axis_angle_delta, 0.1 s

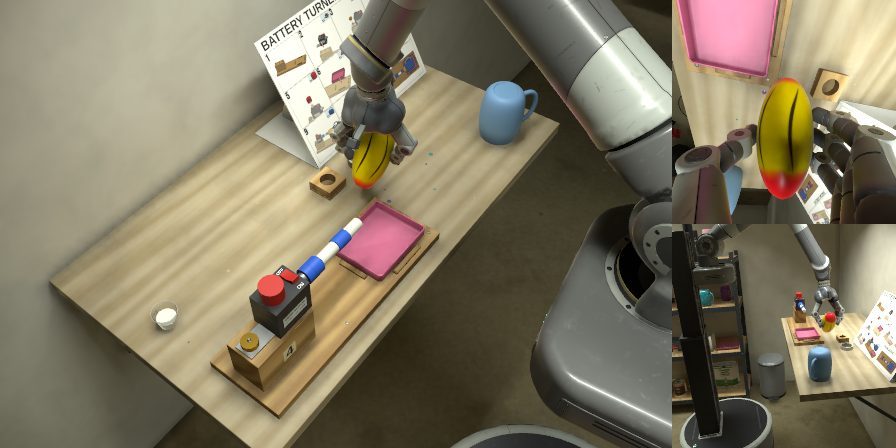R 601 -285 130, 7 -21 -98, 100 5 6, 63, tips 0 -43 175, 30 43 178, 0 43 178, -30 32 177. Base. Camera 139 567 1056, 35 -53 -77, -85 -52 -3

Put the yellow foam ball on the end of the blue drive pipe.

position: -1.6 1.4 0.4; rotation: 0.99 0.05 -0.10 10.1; gripper: 4.8; thumb: 0.0 1.9 -0.4; index: 0.0 -1.5 -0.3; middle: 0.0 -1.5 -0.2; ring: 0.0 -0.3 0.0
base: 0.0 0.0 0.0
